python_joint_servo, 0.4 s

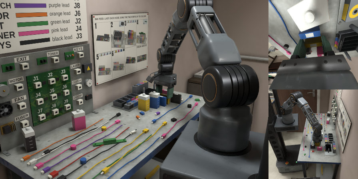R joints 52 44 90 0 46 51, 375 -400 897, 0 0 -100, 98 -22 0, 48. Torso joints 530. Base. Camera 4 690 1301, 42 -85 -32, -90 -44 0
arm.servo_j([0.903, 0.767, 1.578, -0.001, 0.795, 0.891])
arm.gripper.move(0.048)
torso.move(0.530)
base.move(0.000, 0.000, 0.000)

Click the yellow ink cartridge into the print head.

arm.servo_j([0.903, 0.757, 1.563, -0.001, 0.819, 0.891])
arm.gripper.move(0.038)
